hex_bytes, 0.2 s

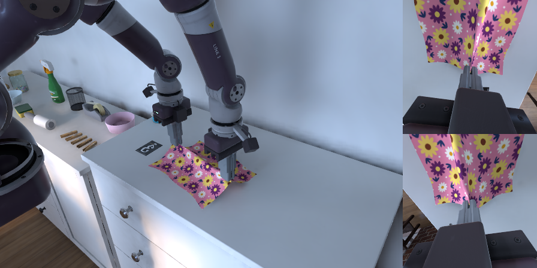R 38 463 575, 1 100 1, 77 -1 64, 2. L -97 463 735, 1 100 -1, -77 1 -64, 2. Camera 519, -3 52 85, 100 5 0

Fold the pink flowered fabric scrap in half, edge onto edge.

7DD7176437F68027BFFFF83291A6458037F57B2F2B
